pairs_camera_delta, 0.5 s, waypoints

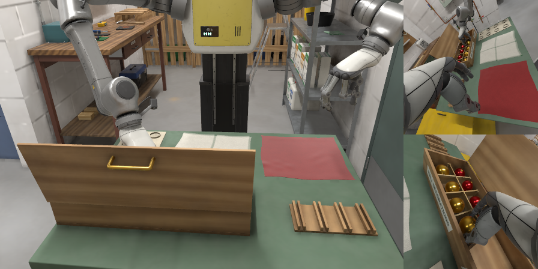R -133 119 821, 1 87 50, 52 42 -74, 31, tips 13 17 134, 16 79 136, 7 49 67, -11 47 60. L 380 -89 864, 3 88 47, 93 -19 30, 68, tips 12 -9 134, 26 -93 136, 7 -93 135, -11 -44 71. Base. Camera 539, -3 -88 -47

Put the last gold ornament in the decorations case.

R: position x=+0 y=+0 z=+0 grip=+4 thumb thumb_x=+0 thumb_y=-3 thumb_z=+0 index index_x=+0 index_y=+3 index_z=+0 middle middle_x=+0 middle_y=-1 middle_z=+1 ring ring_x=+0 ring_y=-1 ring_z=+0 | L: position x=+0 y=+0 z=+0 grip=+1 thumb thumb_x=+0 thumb_y=+0 thumb_z=+0 index index_x=+0 index_y=+0 index_z=+0 middle middle_x=+0 middle_y=+0 middle_z=+0 ring ring_x=+0 ring_y=+0 ring_z=+0 | base forward=+0 left=+0 turn_left=+0.0
